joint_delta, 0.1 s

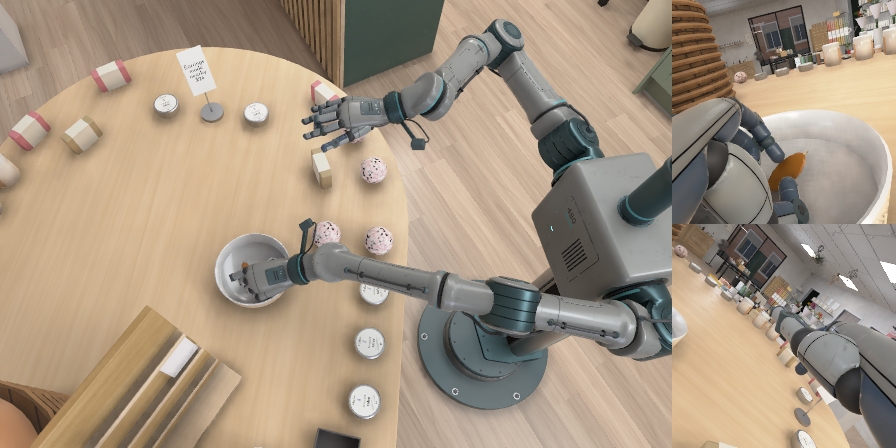R joints 117 76 88 120 -103 -77 78, 584 -274 177, 49 -5 -87, 86 -8 50, 0, tips 65 96 80, 23 118 112, 4 93 116, -14 119 113, -35 108 94. L joints 109 -12 32 41 80 28 -83, 814 -71 20, 46 -35 -82, -88 -30 -37, 2, tips 18 -31 105, 18 -62 105, 7 -33 74, -8 -29 67, -17 -31 59. Torso joints 844. Camera 680 315 1037, -7 -42 -90, -99 16 0

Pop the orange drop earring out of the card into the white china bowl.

Rt500500500i500500500m500500500l500500500 L500500500500500500499498t500499499i500502500m500500500r499500499l499500501
